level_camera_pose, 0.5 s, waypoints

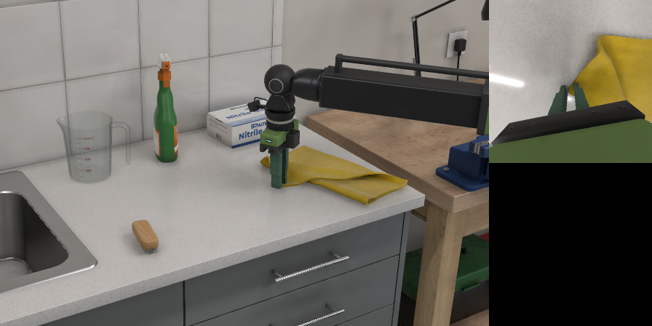R 99 852 1753, 3 100 5, 49 -6 87, 17. Camera 1777, 1 42 91, 100 -2 0
R525713688503600505549494587017

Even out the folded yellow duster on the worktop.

R526713690503600505549494587002
